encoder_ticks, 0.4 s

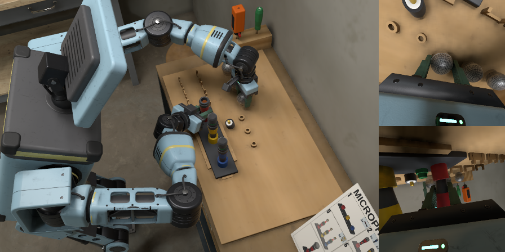R joints 110 11 -103 110 13 -59 86, 508 132 76, 68 57 -46, -65 76 -1, 28. L joints 123 17 -111 53 -74 78 -129, 659 179 49, 0 0 -100, -30 95 0, 50. Torso joints 405. Base. Camera 414 -749 1291, 2 56 -83, 99 -13 -6
3294,2174,871,3294,2197,1379,3030,28,3445,2239,787,2651,1206,2940,583,50,405,0,0,2048

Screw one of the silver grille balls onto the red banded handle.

3293,2175,871,3292,2197,1380,3031,0,3489,2242,805,2651,1219,2990,580,40,405,0,0,2048
